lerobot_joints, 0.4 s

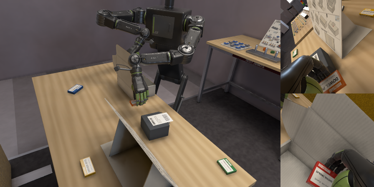R joints 95 23 -108 136 56 -102 137, 352 -83 177, 0 1 -100, 92 -39 -1, 50, tips 15 15 124, 21 80 126, 4 80 125, -13 80 121, -28 76 109. L joints 71 11 -78 62 34 -94 100, 625 123 116, 0 -1 -100, -63 -78 1, 35, tips 15 -22 124, 21 -72 125, 4 -72 125, -12 -71 121, -28 -69 109. Torso joints 472. Base. Camera 1387 585 729, -73 -42 -53, -52 85 3
{"right_j1.pos": 95.2, "right_j2.pos": 23.1, "right_j3.pos": -108.3, "right_j4.pos": 135.7, "right_j5.pos": 56.0, "right_j6.pos": -101.8, "right_j7.pos": 136.9, "right_grip.pos": 52, "right_thumb_x.pos": 14.5, "right_thumb_y.pos": 15.5, "right_thumb_z.pos": 124.4, "right_index_x.pos": 21.2, "right_index_y.pos": 80.0, "right_index_z.pos": 125.6, "right_middle_x.pos": 4.2, "right_middle_y.pos": 80.4, "right_middle_z.pos": 125.2, "right_ring_x.pos": -12.5, "right_ring_y.pos": 80.4, "right_ring_z.pos": 121.2, "right_little_x.pos": -27.6, "right_little_y.pos": 76.1, "right_little_z.pos": 108.9, "left_j1.pos": 71.1, "left_j2.pos": 11.2, "left_j3.pos": -78.4, "left_j4.pos": 62.0, "left_j5.pos": 34.0, "left_j6.pos": -94.0, "left_j7.pos": 99.6, "left_grip.pos": 36, "left_thumb_x.pos": 14.8, "left_thumb_y.pos": -22.3, "left_thumb_z.pos": 124.2, "left_index_x.pos": 20.6, "left_index_y.pos": -72.2, "left_index_z.pos": 125.4, "left_middle_x.pos": 3.8, "left_middle_y.pos": -72.0, "left_middle_z.pos": 125.2, "left_ring_x.pos": -11.9, "left_ring_y.pos": -71.2, "left_ring_z.pos": 121.3, "left_little_x.pos": -27.8, "left_little_y.pos": -69.1, "left_little_z.pos": 109.2, "t1.pos": 472.4, "forward.pos": 0.0, "left.pos": 0.0, "turn_left.pos": 0.0}

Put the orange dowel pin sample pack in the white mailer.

{"right_j1.pos": 87.8, "right_j2.pos": 21.4, "right_j3.pos": -114.7, "right_j4.pos": 132.0, "right_j5.pos": 48.3, "right_j6.pos": -102.4, "right_j7.pos": 144.2, "right_grip.pos": 36, "right_thumb_x.pos": 15.5, "right_thumb_y.pos": 36.4, "right_thumb_z.pos": 120.4, "right_index_x.pos": 20.7, "right_index_y.pos": 68.2, "right_index_z.pos": 124.0, "right_middle_x.pos": 3.5, "right_middle_y.pos": 74.2, "right_middle_z.pos": 124.1, "right_ring_x.pos": -12.7, "right_ring_y.pos": 77.4, "right_ring_z.pos": 121.2, "right_little_x.pos": -27.5, "right_little_y.pos": 75.9, "right_little_z.pos": 108.9, "left_j1.pos": 71.1, "left_j2.pos": 11.3, "left_j3.pos": -78.7, "left_j4.pos": 61.9, "left_j5.pos": 34.2, "left_j6.pos": -93.9, "left_j7.pos": 99.7, "left_grip.pos": 21, "left_thumb_x.pos": 14.2, "left_thumb_y.pos": -41.3, "left_thumb_z.pos": 119.2, "left_index_x.pos": 21.1, "left_index_y.pos": -61.5, "left_index_z.pos": 123.2, "left_middle_x.pos": 4.0, "left_middle_y.pos": -66.5, "left_middle_z.pos": 123.8, "left_ring_x.pos": -11.5, "left_ring_y.pos": -67.2, "left_ring_z.pos": 120.4, "left_little_x.pos": -27.7, "left_little_y.pos": -69.8, "left_little_z.pos": 109.2, "t1.pos": 474.2, "forward.pos": 0.2, "left.pos": 0.1, "turn_left.pos": 0.0}
